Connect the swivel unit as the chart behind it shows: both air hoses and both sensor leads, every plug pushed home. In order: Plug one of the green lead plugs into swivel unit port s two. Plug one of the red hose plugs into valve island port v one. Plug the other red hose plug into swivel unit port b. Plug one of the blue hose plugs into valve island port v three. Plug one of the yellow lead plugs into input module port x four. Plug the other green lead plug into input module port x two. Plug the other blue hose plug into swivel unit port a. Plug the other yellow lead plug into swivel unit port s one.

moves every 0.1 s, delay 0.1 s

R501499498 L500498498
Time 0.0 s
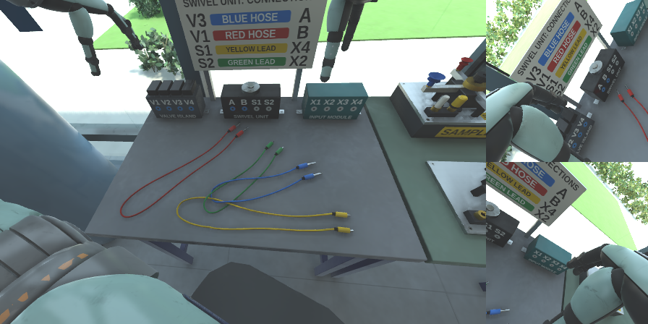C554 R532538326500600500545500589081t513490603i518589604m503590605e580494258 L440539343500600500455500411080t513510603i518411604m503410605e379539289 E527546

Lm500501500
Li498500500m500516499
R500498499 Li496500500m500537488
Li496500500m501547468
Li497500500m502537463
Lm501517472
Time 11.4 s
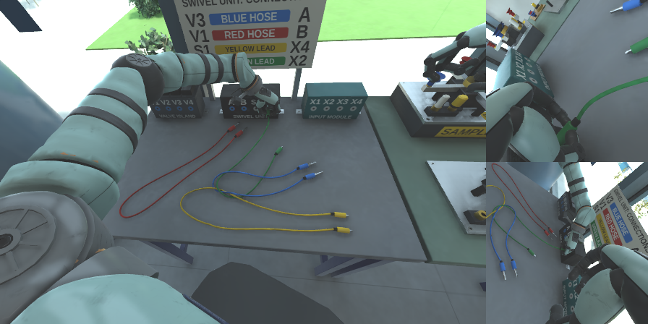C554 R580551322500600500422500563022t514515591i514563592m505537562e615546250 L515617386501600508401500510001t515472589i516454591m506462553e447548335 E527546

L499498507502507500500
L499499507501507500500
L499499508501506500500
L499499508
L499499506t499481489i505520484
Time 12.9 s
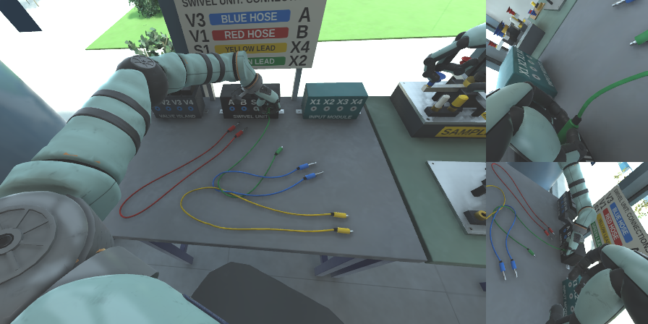C554 R580552322500600500422500563022t514515591i514563592m505537562e615547250 L515617389501599511400500510001t517471589i516454591m506462553e448549335 E527546

Lt500490495i502511493
L500498499t501500500i500501500
Lt500501500i500499500
L500498499t500501500
L500495498t500501499i500499499
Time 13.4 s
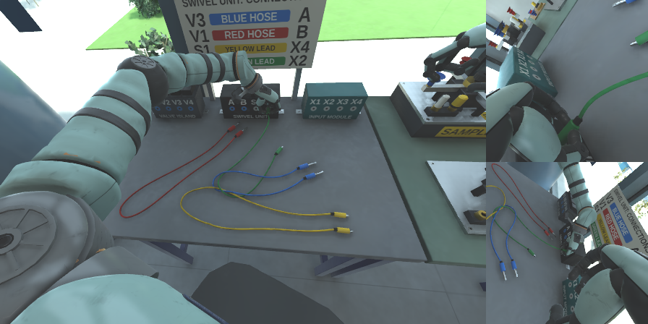C554 R580551322500600500422500563022t514515591i514563592m505537562e615547250 L515617389501599511400500510004t517473590i516452592m506462553e449549335 E527546

L500491497t499502499i499498499
L499485493t498508500i498489499m500501503
L499479489t497513501i498485500m500500505
L498470485500499500500t497510501m500500505
L498463481499498500500t498504501m500500505
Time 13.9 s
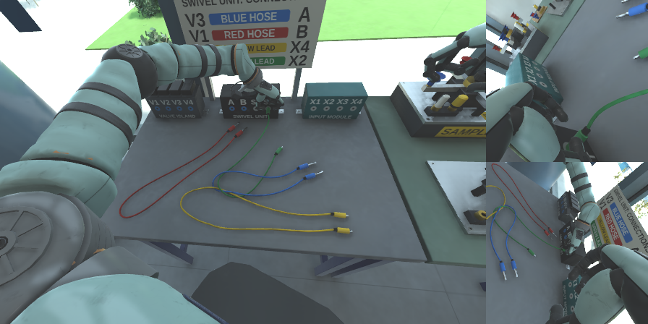C554 R580552322500600500422500563022t514515591i514563592m505537562e615546250 L515610386501599511400500509019t515483590i514440591m506463556e445544334 E527546

L498458481497495500500m500501504
L499455485495491500500m500501504
L499458491494489500500
L500463496494490500500e502477495
L500472499495492500500e505485497
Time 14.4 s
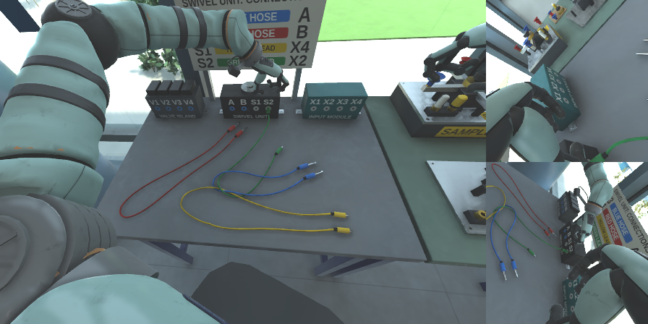C554 R580552322500600500422500563022t514515591i514563592m505537562e615547250 L514588379500600505400501495022t514485591i513436592m506464562e437527332 E527546

L500482500497494500500
L500491500
hold
hold
hold
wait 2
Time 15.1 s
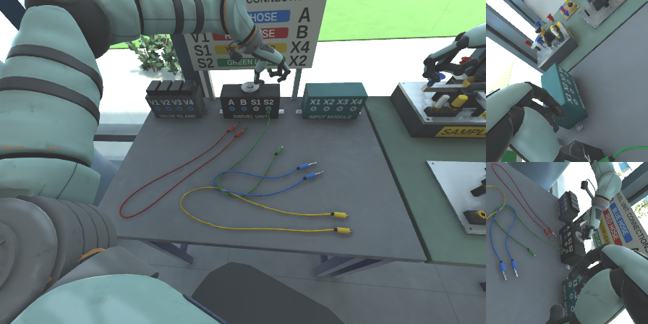C554 R580552322500600500422500563022t514515591i514563592m505537562e615547250 L514582379500600501401500488022t514485591i513436592m506463562e438522330 E527546

L499498498
hold
L500499498
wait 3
B501504506
B501510518
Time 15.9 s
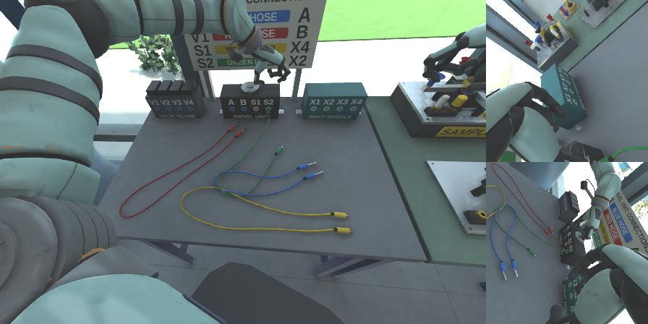C554 R580552322500600500422500563022t514515591i514563592m505537562e615547250 L514582379500600501401500488022t514485591i513436592m506463562e437522330 E527546

B502517530
B503523541
B503529552
B503534560
B504538567
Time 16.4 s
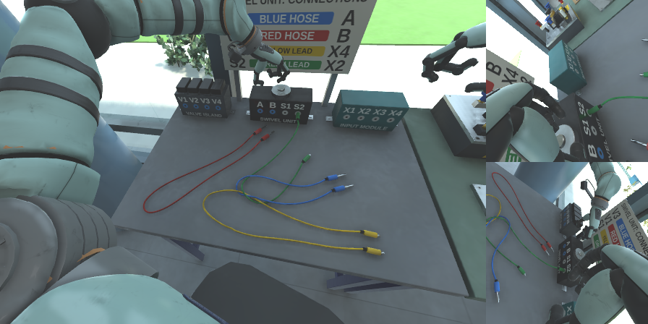C554 R579552322500600500422500563022t514515591i514563592m505537562e614547251 L514582379500600501401500488022t514485591i513436592m506463562e436522330 E527546

L498497498500500500500 B504541572
B503543575
B503543575
B504541573
B504539570
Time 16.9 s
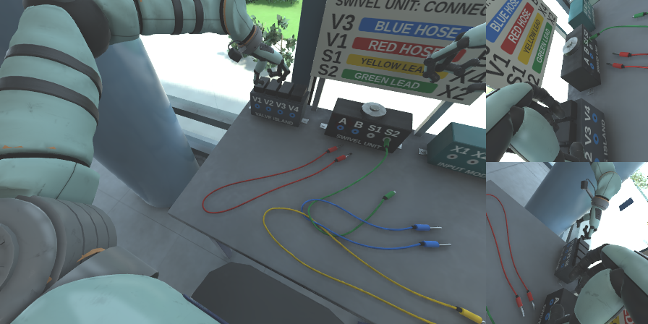C554 R580552321500600500422500563022t514515591i514563592m505537562e615547249 L514582379500600500401500488022t514485591i513436592m506463562e437522330 E527546

B503536564
B503531555
B503526546
B502520535
B501513523
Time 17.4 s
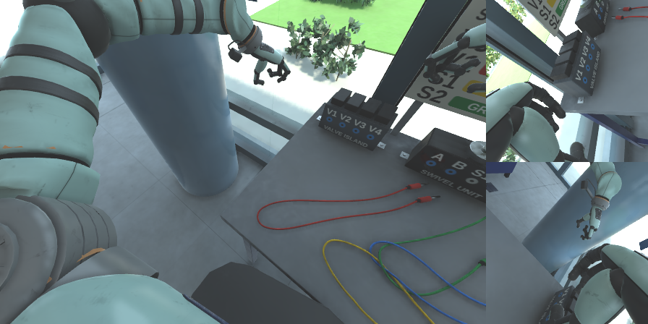C554 R580551321500600500422501563022t514515591i514563592m505537562e617546249 L515582378500600500401500488022t514485591i513436592m506463562e438522329 E527546

B501506510
hold
hold
hold
hold
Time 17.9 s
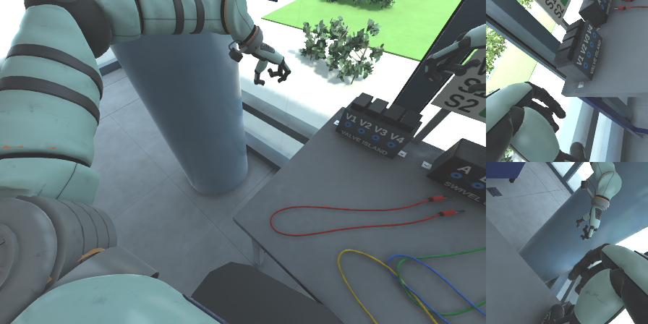C554 R580552322500600500422500563022t514515591i514563592m505537562e615547250 L514582379500600501401500488022t514485591i513436592m506463562e437522330 E527546

hold
hold
hold
hold
R500501499 L500501498
